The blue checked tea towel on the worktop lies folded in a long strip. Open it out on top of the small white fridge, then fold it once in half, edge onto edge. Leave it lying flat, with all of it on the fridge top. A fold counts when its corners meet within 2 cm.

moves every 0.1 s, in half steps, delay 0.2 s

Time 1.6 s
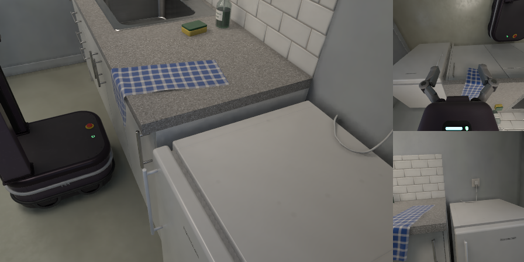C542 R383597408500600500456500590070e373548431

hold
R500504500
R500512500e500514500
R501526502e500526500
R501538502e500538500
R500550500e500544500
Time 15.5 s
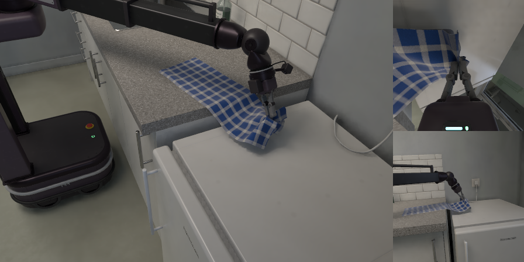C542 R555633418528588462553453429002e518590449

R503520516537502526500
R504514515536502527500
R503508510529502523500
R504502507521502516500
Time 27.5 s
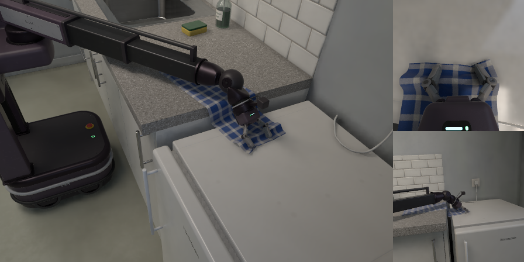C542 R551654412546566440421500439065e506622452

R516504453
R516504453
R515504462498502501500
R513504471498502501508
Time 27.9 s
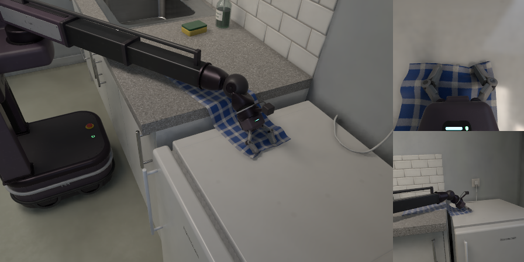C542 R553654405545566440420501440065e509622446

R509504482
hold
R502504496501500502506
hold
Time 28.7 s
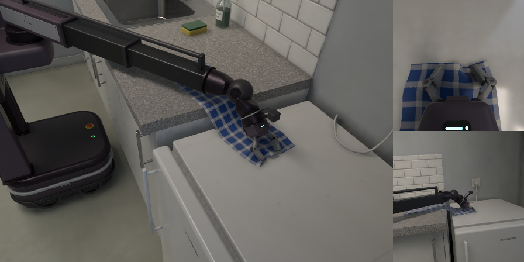C542 R555654399545566440420501441062e512622441

R504504483500502503514
R508504470500504503500
R513502453500506503500
R515502440500508503500
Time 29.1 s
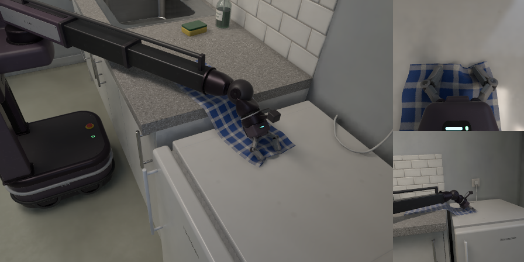C542 R555655398545566440419500441068e512622440

R516502435500508500500
R515502433500508500500
R516502435500508500500
R514502436500506500500
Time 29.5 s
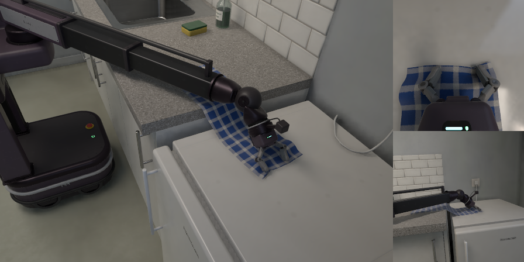C542 R558655387541566438417500445070e517622430

R512502446500506500500
R508502460
R505502478
hold
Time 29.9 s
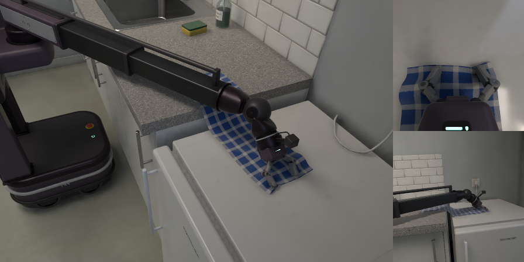C542 R561655375538567436414500449070e522622419

hold
hold
hold
R502488499491500495500
R498472504481500490500
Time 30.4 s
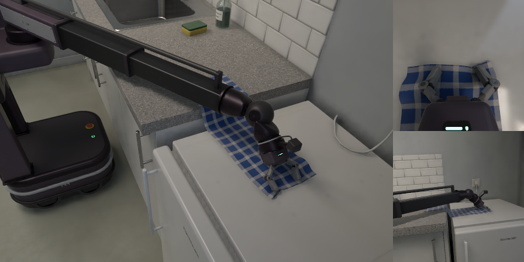C542 R561655372538566436414500449070e522622417

R484460534474494485500
R467456564474490485480
R454468588483488488500
R445482600491486495500
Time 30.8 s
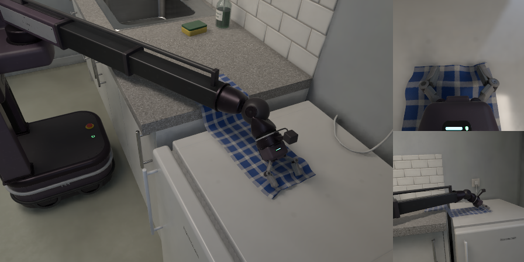C542 R560650375543556429415500448070e518622423

R441496604497486500500
R442504603503488503500
R453510584505490503500
R465512558507492505500
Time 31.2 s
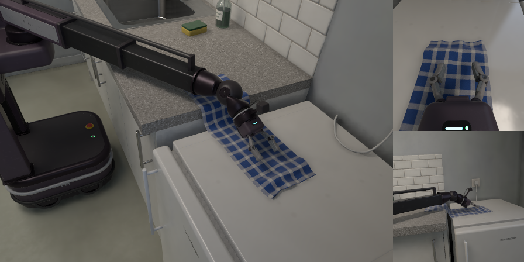C542 R549646395552548429420499440050e502622442

R482508528
hold
hold
hold
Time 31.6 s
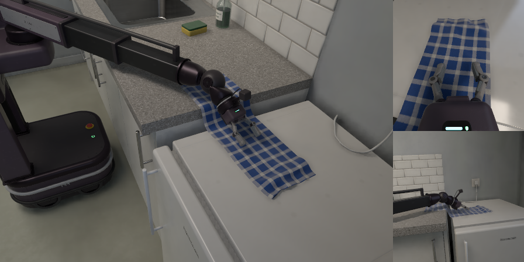C542 R541647409555551434423499436050e493622453

R501506504504498502500
R501514507508498506500
R502522509510496509500
R502526512515494511500
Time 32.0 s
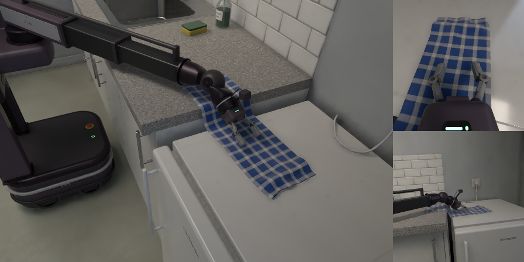C542 R541648409555553435424500435050e493622453

R502522512513496510500
R501516507511498507500
R501510504505498503500
hold
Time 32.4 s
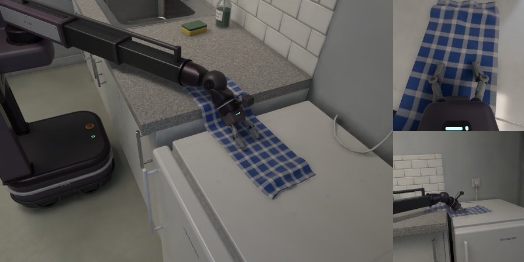C542 R542653411553562442426500433050e494622452

R501506502501500502500
hold
R500504500501500502497
R503504497
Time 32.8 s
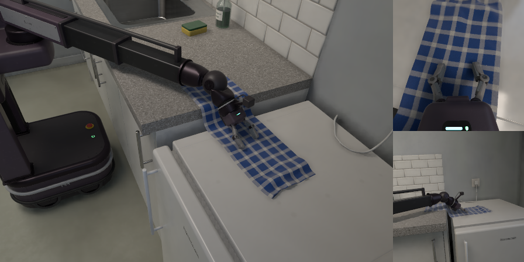C542 R542653412553563443426500432051e495623452

R508506485503500503496
R517506470503502503515
R527506451
R536506437501502502497
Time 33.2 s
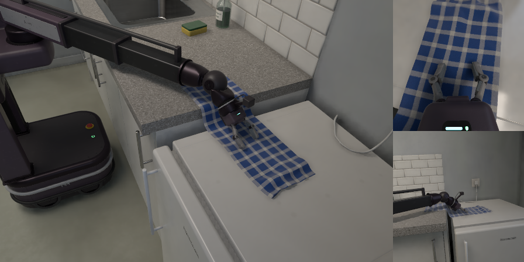C542 R542653411553563443427500432049e495623451

R539502431500502500490
R537500432500502500490
R539502434498502501490
R540504433498502501490
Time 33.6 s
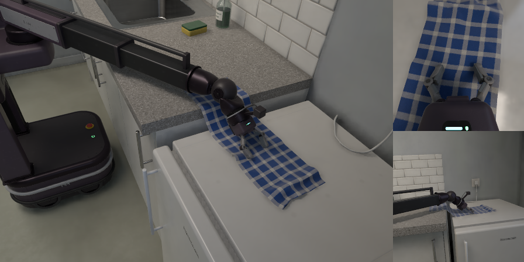C542 R548654400552564443426500433056e502622440

R539504431500502500500
R539506431500502500505
R539506431
R539504434501502502497
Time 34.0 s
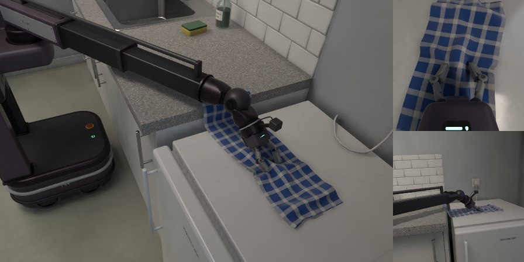C542 R556653387551564443425500434045e510622428

R532502445501502502490
R525502458500502500490
R515504477500502500497
hold
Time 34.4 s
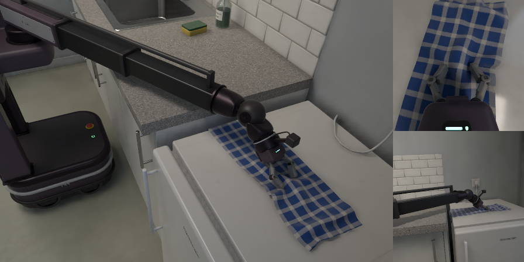C542 R563653375550565442424500435048e518622416

R502504496498500501490
R502504496498500501497
hold
R502506496500502500505
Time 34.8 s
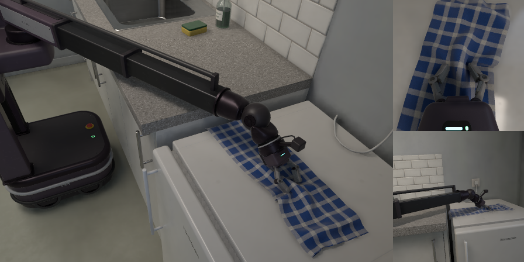C542 R564653372550564442424500435046e520622414

hold
R502504496500500500497
hold
hold
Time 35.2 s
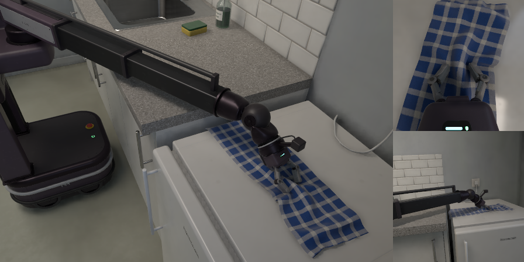C542 R565653372550564441424500435048e520623414

hold
R502506499503500500509
R502506499504500502518
R500508500
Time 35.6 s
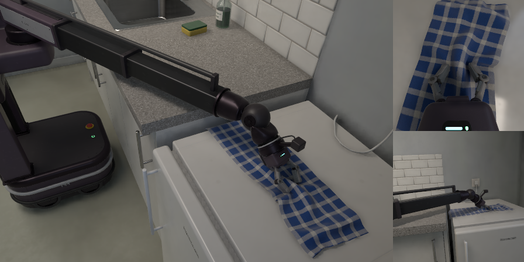C542 R564653372550564441424500435047e520623414

R500508500
R498504501501502502500
R498500501
R498492501496500495500
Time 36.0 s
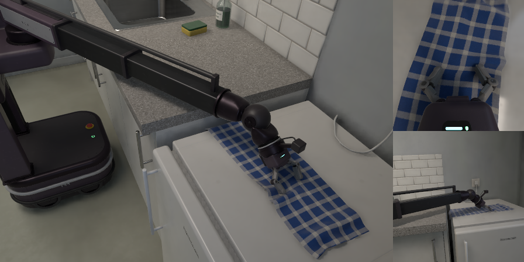C542 R564654372549565443424500435067e520623414

R495480504490500491500
R483466517482500484500
R471458534479498481500
R455466553482498484500
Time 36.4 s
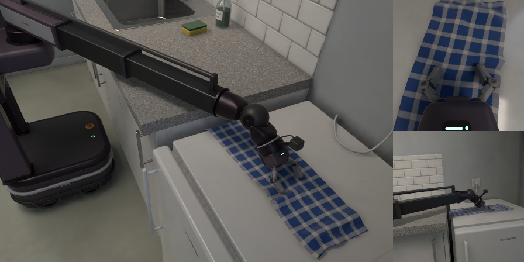C542 R564653373551562440424500435068e518623416

R446478566487498490500
R440490568495496497500
R439500564
R450506549503498503500
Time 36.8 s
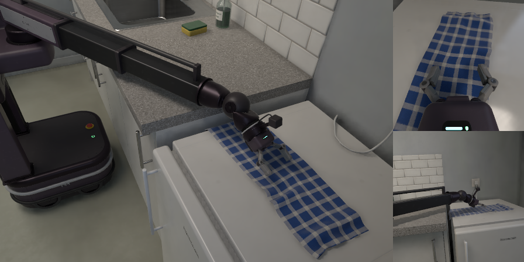C542 R555646383558548434425500434069e506622428

R464510538505498503500
R481506518
hold
hold
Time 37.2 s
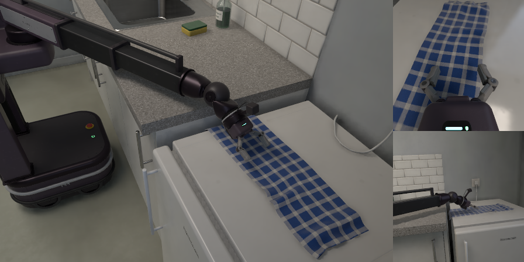C542 R544647394558550436426500433069e495623439

hold
hold
hold
R509508498504500505460
R515514496506500508460
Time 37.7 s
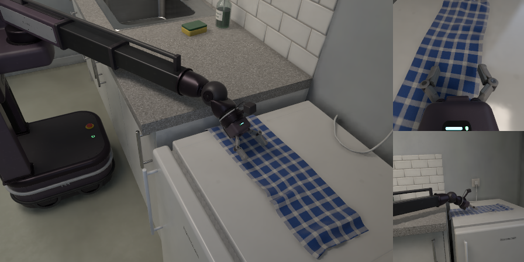C542 R544647395558550436426501433069e494623439

R513512497505500506460
R504506499504500505460
R503514497506500508460
R507524496513500513468
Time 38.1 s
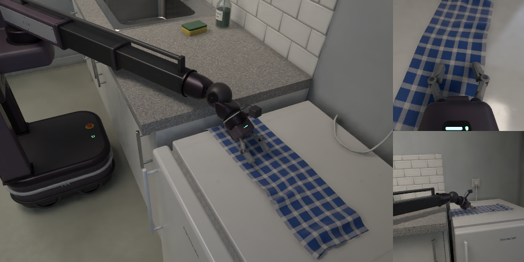C542 R546649394556555438426500433045e497623438

R507520496510500509500
hold
hold
hold
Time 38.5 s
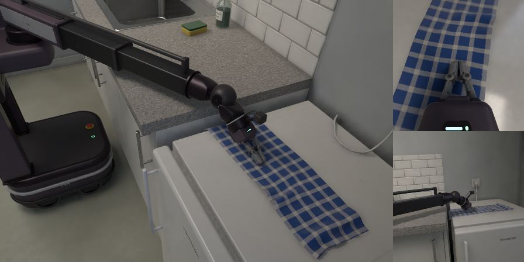C542 R547652394553562442426499433003e500623435

hold
R511502494
R523502486
R539502478
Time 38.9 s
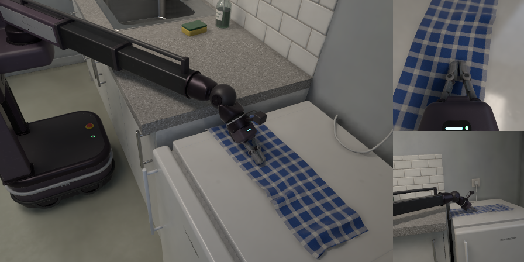C542 R547652393553562442426499433003e500623435

R549502472503500500500
R555502472
R558502475
R559502480
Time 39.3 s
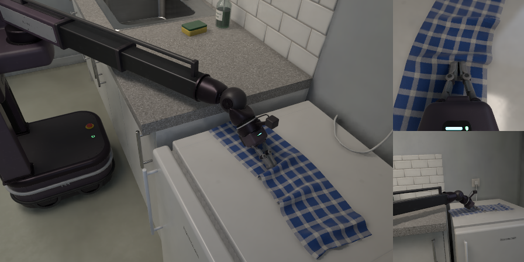C542 R555652389553562442426500433003e507622431

R557502481
R548502486
R536502491
R522502495
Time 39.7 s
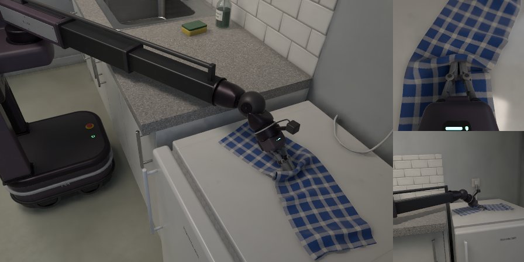C542 R566652385553562442426500433003e518622426

hold
hold
hold
R497492505493498495500
R486480512488496489500
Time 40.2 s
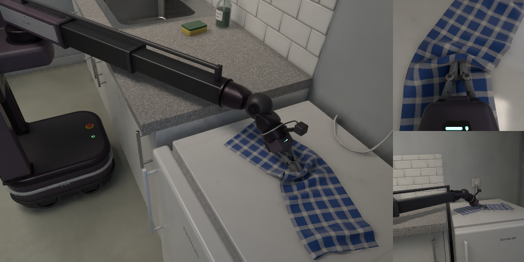C542 R570652384553562442426500433003e523622425

R456474526486492486500
R427478537490488488500
R412496544497490497500
R422510541506492508500
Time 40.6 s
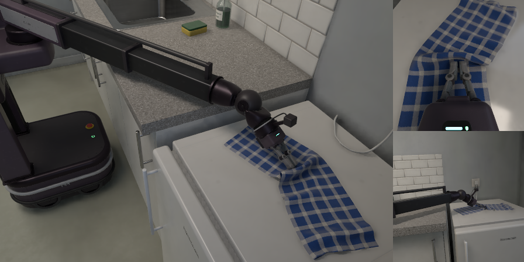C542 R563649388560554440429500429003e516622429

R455522527510496512500
R485526510512500514500
R501520502508500509500
hold
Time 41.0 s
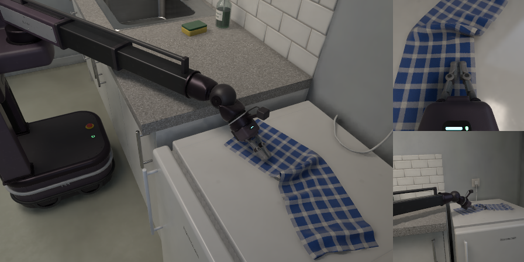C542 R550651395560559445433500426003e500622435

hold
R502502499
R501502502501502502500
R499502514501508502500
R496502529501518502500
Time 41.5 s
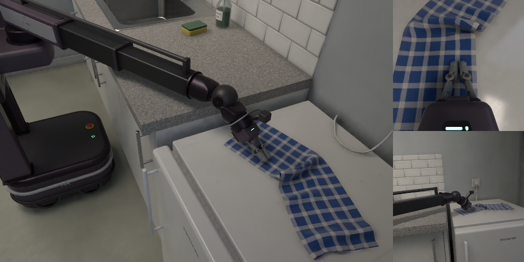C542 R550652395558562447433500426003e501622434

R497502549501530502500
R501502564503538500500
R510504572503542500500
R515504568500540500500
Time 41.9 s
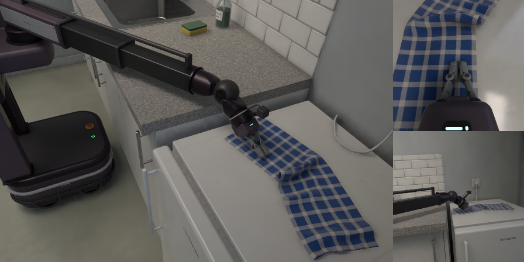C542 R549652401551562440424500435003e503622443

R518502556500534500500
R518502540500526500500
R512502521
hold
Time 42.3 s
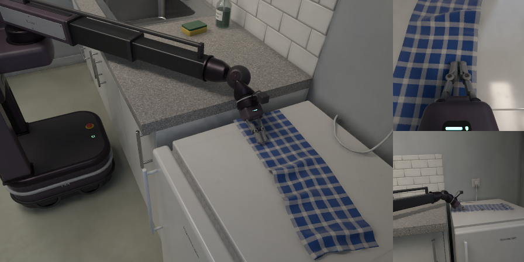C542 R551653415533562429409500458003e513622460

R501502502
hold
hold
R505492496493500498500
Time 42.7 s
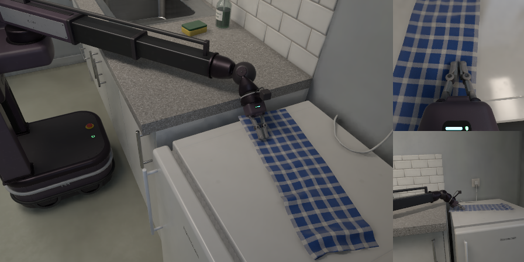C542 R553653417529562427407500463003e516622463

R511482491488496495540
R524478470484488493540
R536478447485478494540
R545488429492474496540
R545496423499476498500
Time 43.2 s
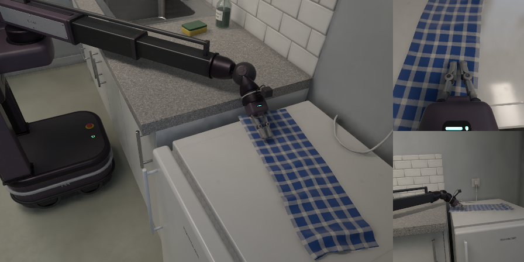C542 R555650415534556424409500460010e516622462

R544508427507480505500
R536522437513484510500
R523526462516490510500
R508524485515496508500
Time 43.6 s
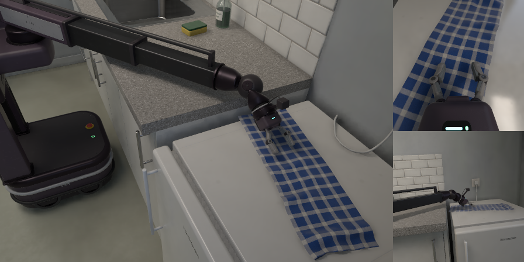C542 R565649399546554430417499445049e520622445

R502514499
R498506501503500503500
hold
hold
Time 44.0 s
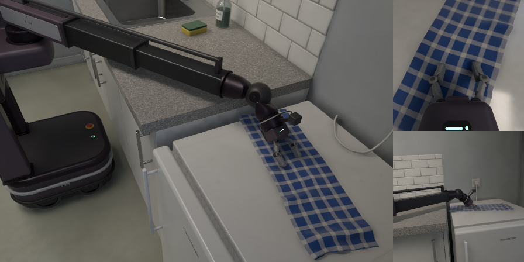C542 R568653394546563438419500441050e524622436

R502504493
R504504486
R505504475
R508504470
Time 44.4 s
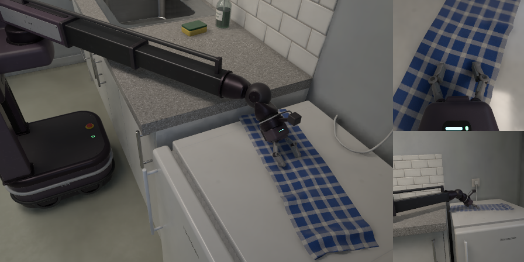C542 R568653394546564438419500441050e524622436

R507504471
R505504478
R504504486
hold
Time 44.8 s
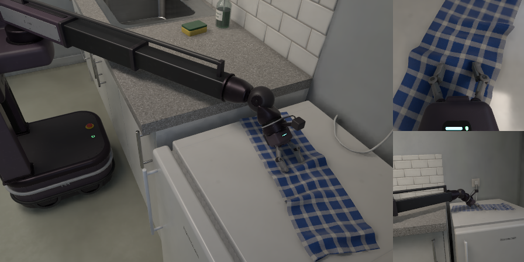C542 R569653389546564438420500441051e525622431

hold
hold
hold
R500504503
R497504513
